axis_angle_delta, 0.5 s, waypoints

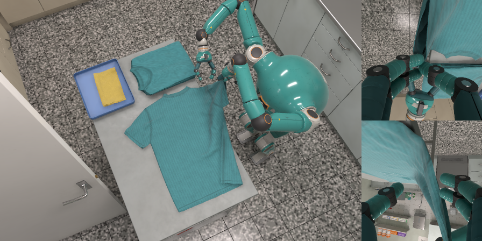R 379 -285 104, 29 76 -58, -96 25 -15, 49, tips 0 -34 145, 12 33 146, -12 32 147. L 344 -173 226, 9 -25 -96, 99 -3 10, 0, tips 0 5 143, 12 -5 145, -12 -6 146. Base. Camera 974 545 1794, -18 -36 -92, -88 47 -1

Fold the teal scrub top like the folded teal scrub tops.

right position: -0.8 1.2 -2.4; rotation: -0.93 -0.23 -0.29 13.6; gripper: 4.4; thumb: 0.0 0.1 0.0; index: 0.0 -0.2 0.1; middle: 0.0 -0.1 0.1
left position: 0.0 0.0 0.0; rotation: -0.53 0.19 -0.83 0.2; thumb: 0.0 -1.2 -0.6; index: 0.0 0.9 -0.4; middle: 0.0 1.2 -0.5
